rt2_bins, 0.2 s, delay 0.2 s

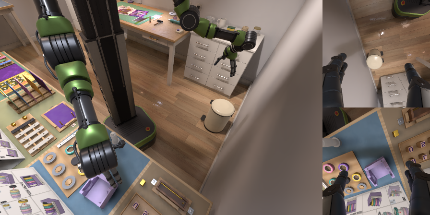R 609 -308 168, 0 0 -100, 100 0 0, 126, tips 0 -75 146, 12 74 147, -12 74 147. L 443 594 167, 0 0 -100, -100 0 0, 126, tips 0 75 145, 12 -74 147, -12 -74 147. Base. Camera 881 -277 761, -51 40 -76, 59 81 3

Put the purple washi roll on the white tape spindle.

0 128 128 128 128 128 128 0 128 128 128 128 128 128 128 128 128 128 128 128 128 128 128 0 128 128 128 128 128 128 128 128 128 128 128 128
